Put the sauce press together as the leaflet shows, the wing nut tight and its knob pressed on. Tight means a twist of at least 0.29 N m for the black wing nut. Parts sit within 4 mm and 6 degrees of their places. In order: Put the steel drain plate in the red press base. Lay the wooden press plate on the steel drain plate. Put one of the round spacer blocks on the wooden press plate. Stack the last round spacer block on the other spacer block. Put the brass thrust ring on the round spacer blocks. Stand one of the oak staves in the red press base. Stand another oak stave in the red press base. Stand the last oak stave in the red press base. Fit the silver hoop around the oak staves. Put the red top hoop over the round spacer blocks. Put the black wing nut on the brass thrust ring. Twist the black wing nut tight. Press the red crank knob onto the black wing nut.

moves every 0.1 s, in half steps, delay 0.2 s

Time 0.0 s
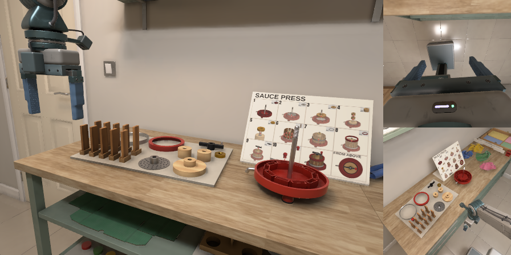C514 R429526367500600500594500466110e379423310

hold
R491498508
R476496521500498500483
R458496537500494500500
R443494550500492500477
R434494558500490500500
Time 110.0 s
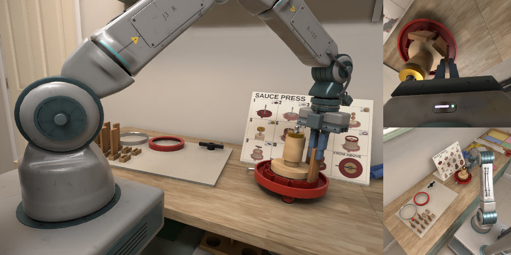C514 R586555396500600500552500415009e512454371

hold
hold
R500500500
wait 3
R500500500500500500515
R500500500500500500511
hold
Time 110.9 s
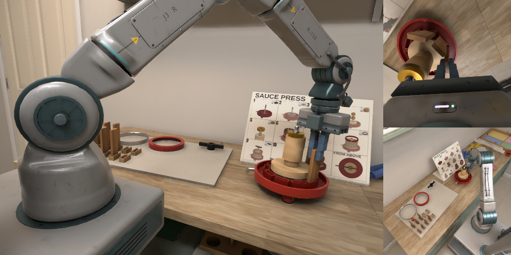C514 R586555396500600500552500415009e513454371

R500500500
R500492500
R502470501
R499448502
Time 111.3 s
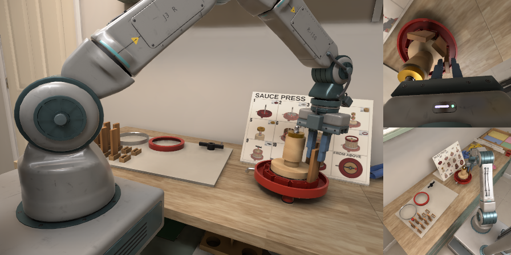C514 R586555396500600500552500415020e513454371

R492438504500498500500
R475436511500496500500
R451438521500492500500
R428440531500490500500
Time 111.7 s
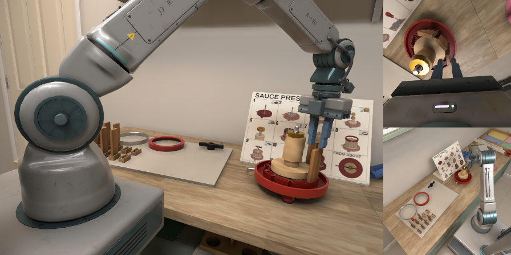C514 R585545397500600500553500415020e510451370

R413450538500488500500
R407460545500488500504
R409470550499488502500
R413478553499488502500
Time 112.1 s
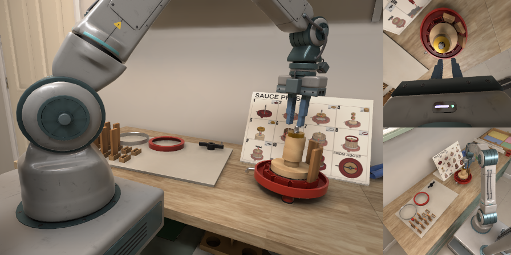C514 R569533404501600500560500420020e497441369

R411490559500488500500
R409498564500488500500
R411502565499488502500
R411502563499488502500
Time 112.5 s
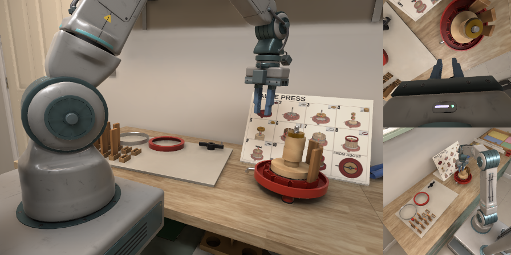C514 R549529416501600500567500425024e485434369

R411502563500488500500
R408502560500488500504
R405502557500488500500
R403504550500488500500
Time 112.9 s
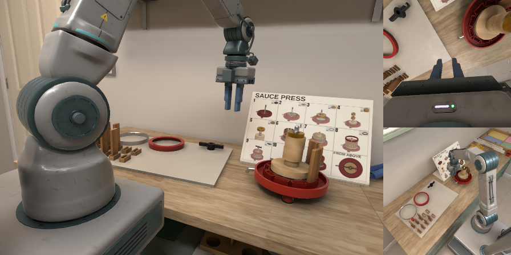C514 R530530430501600500573499432027e477432371

R403506550502488501500
R404504548501488503500
R404502546499488502500
R404500540500488500500
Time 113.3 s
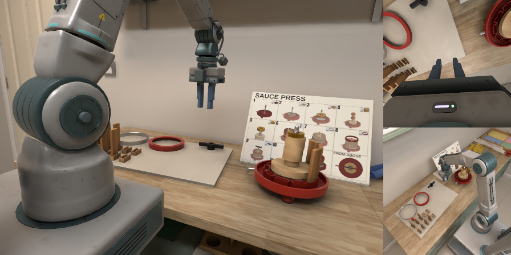C514 R509531441501600500579500439028e470431373

R401500536500488500500
R399500531500488500500
R398504527500488500500
R394508519502488501500
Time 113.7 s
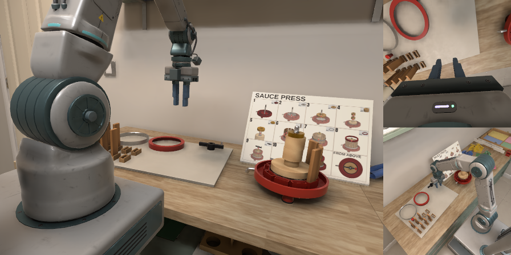C514 R488531449501600500584499446028e464430375

R390510514501488503500
R390514507499488502500
R394522500500488500500
R398530495500488500500
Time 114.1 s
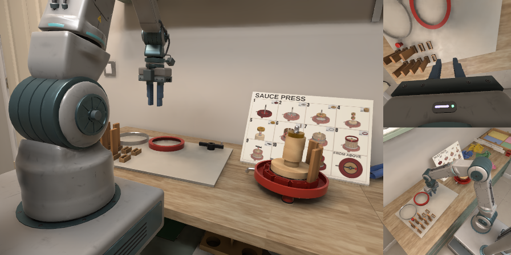C514 R465532453500600500589500454028e458430377

R398534491500488500500
R403544488499490502500
R415552488499490502500
R438554490500492500500
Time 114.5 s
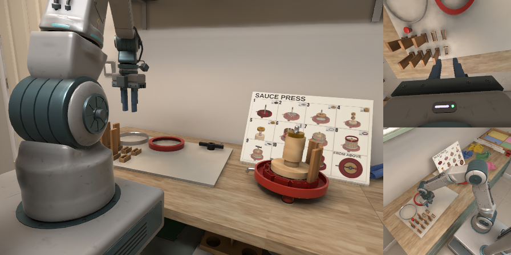C514 R442539452501600500592499462028e453430380

R464546494
R484534497502498501500
R496518499
hold
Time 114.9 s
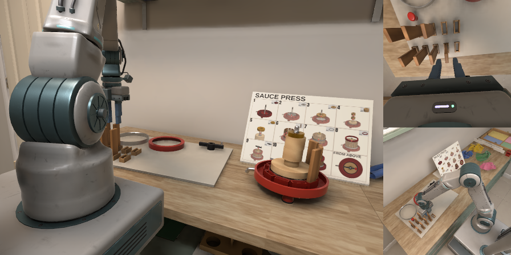C514 R430550450501600500594499466028e449433386

R500500500
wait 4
R500512500
R501526498
R501534498
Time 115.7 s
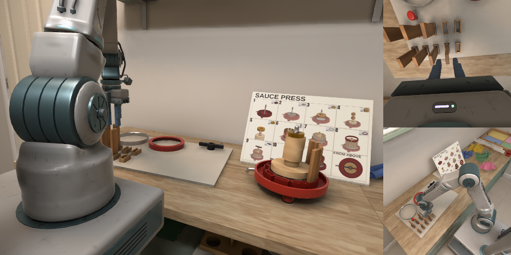C514 R430551450500600501594500466028e449434387

R503532499
R503528499
R500522500
R498512499
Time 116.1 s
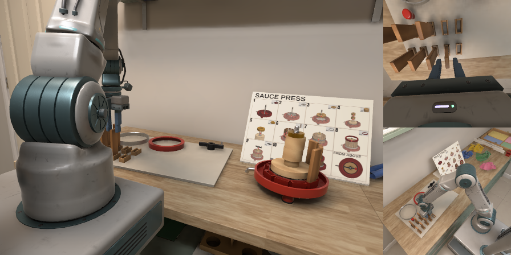C514 R430558450500600500594500466028e448436391

hold
hold
R502500501500500500472
hold
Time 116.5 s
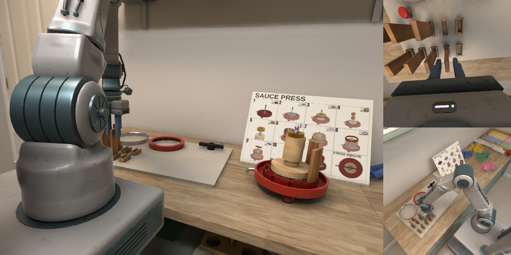C514 R430561450500600500594500466028e448437393

hold
hold
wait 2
R500476500
R504454501
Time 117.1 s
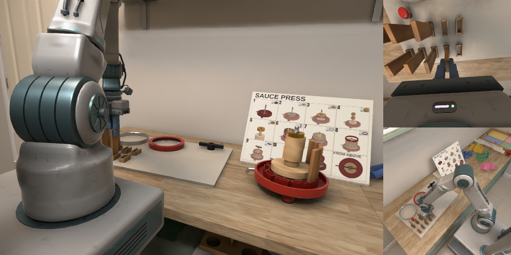C514 R430561450500600500594500466009e448437393

R516442503500496500500
R533440507500490500500
R561442514500484500500
R583446517500480500500
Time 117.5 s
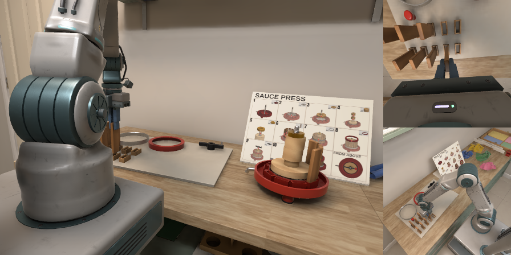C514 R432553450500600501595500468009e449434388

R597454514498478499500e541494480
R600462510498478499500
R601470509500478500500
R601476507500478500500
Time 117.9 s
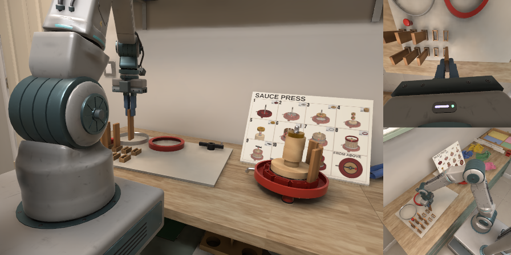C514 R448541454500600500598500481009e456432382

R605484502500478500500
R608490494500478500500
R608492486501478498500
R608492479501478498500
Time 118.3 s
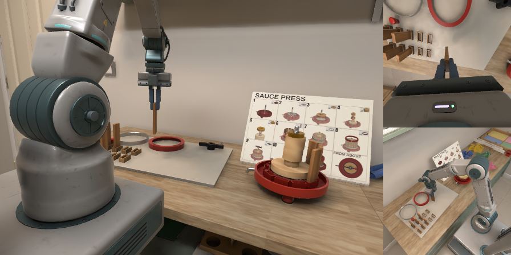C514 R470536455500600500600500498009e463432379

R607492477500478500500
R609492476500478500500
R608494473500478500500
R604494472500478500500
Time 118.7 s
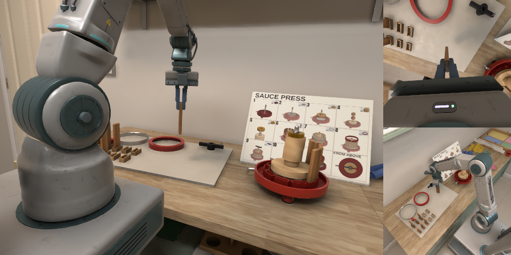C514 R493534451500600500599500514009e471432377

R603492471501478498500
R603492469501478498500
R603494469498478499500
R604498472498478499500
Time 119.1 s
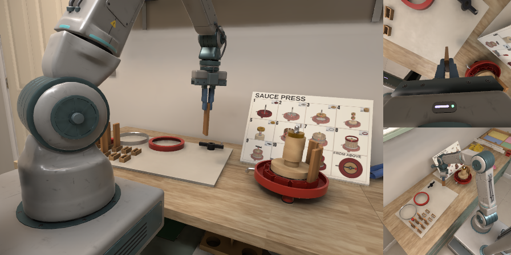C514 R516533445500600501595500531009e479434375

R604496472501478498500
R605494470501476498500
R605494470500478500500
R604502472500478500500
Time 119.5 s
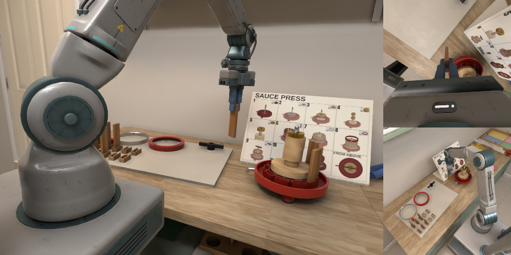C514 R539532439500600500589500546009e490439374

R603510469501478498500
R602514467501478498500
R599524468500478500500
R594534471500478500500
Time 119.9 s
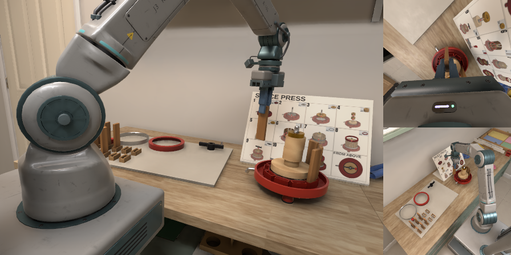C514 R562532432500600500579500561009e502446373

R580544474501480498500
R564550479501482498500
R539548490
R518540496
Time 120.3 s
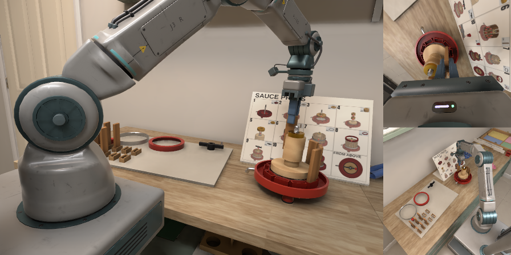C514 R582539425499600500569500573009e515457373

R504522499
R503506499
hold
hold
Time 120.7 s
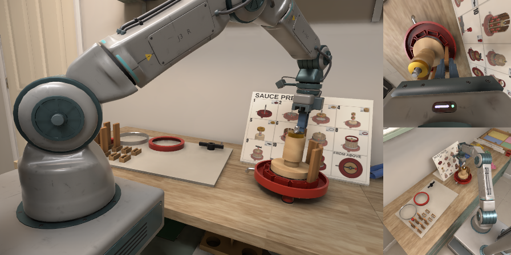C514 R587547424500600500565500576009e519463373

hold
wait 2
R498502499
R498506499500498500500
R501508498
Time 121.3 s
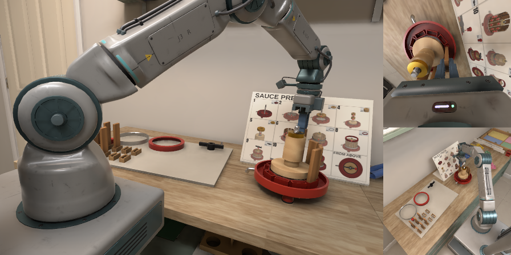C514 R587547424500600500565500576009e520463373

R502510501
R502512501
R502510501
R501510498
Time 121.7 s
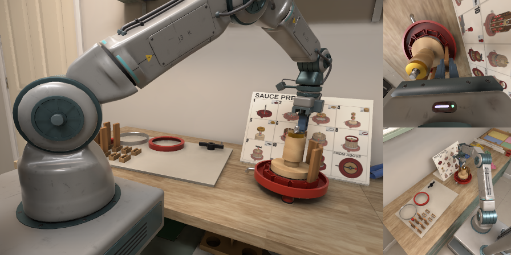C514 R588549424500600500565500576009e520464373

R500510500
R500510500
R502510501
R502510501
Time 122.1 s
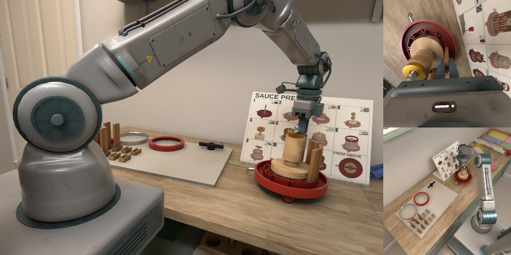C514 R588551424500600500565500576009e521465374

R502510501
R500512500
R500512500
R500508500
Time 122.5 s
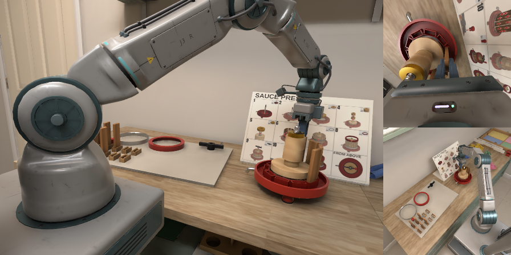C514 R588554424500600500565500576009e521466374

R500506500
hold
hold
R500500500
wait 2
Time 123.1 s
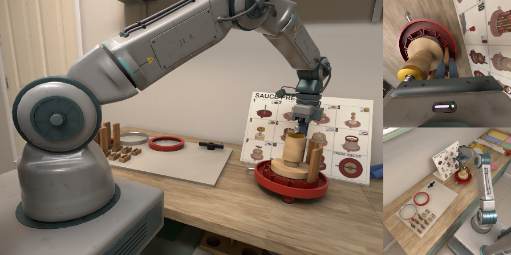C514 R588555423500600500565500576009e522466374

hold
R500500500500500500515
R500500500500500500511
hold
R500500500
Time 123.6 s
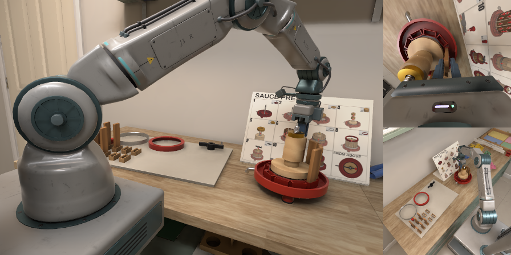C514 R588555424500600500565500576024e521466374

R500492500
R499472502
R495450503500502500500
R489438502500504500500
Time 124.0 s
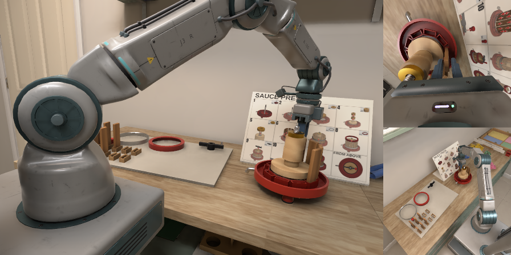C514 R588553424500600500565500576020e521466374

R475436506500508500500
R451442513500512500500
R429448523500518500500
R412456529500520500500
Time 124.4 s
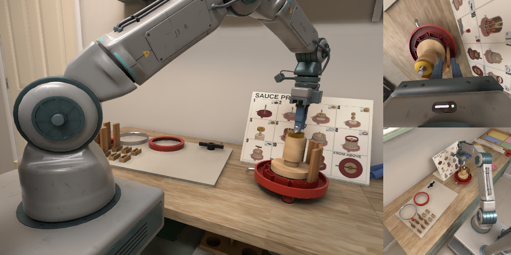C514 R584541425500600500568500573020e517460373

R403466533500520500504
R396476533499522502500
R394482534499522502500
R394488534499520502500
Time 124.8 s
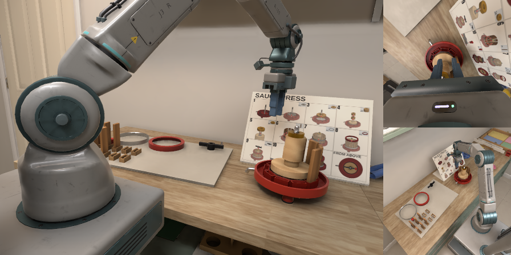C514 R565532431501600501578499562024e505448373

R394490532500520500500
R395494530500522500500
R397496531499522502500
R400500534499522502500
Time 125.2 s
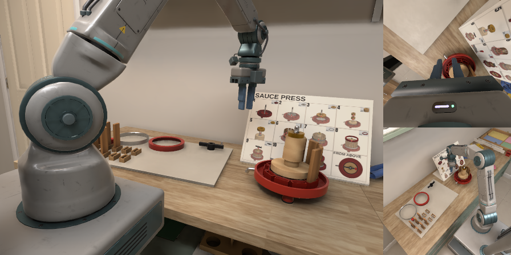C514 R542529438501600500587499549024e492440374

R401502536500520500504
R399504536500520500500
R400504534500522500500
R402502534499522502500
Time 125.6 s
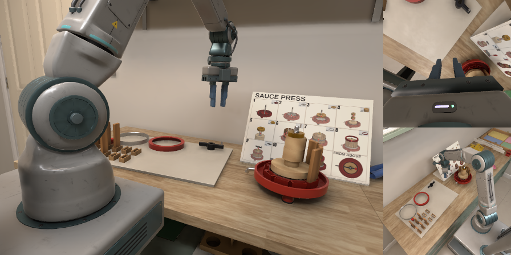C514 R520530446501600500594499535028e481435375

R400504534499520502500
R398504533502520501500
R397504531502522501500
R397504529500522500500
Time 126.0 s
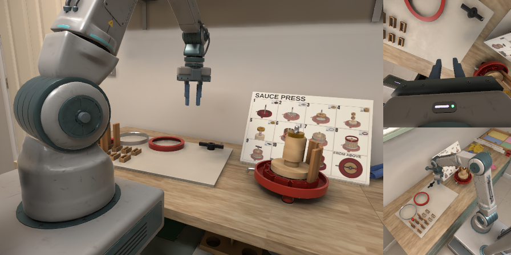C514 R498531453500600500598500519028e473433378

R398508527499520502500
R397506524499520502500
R395504524500522500500
R394502528500522500500
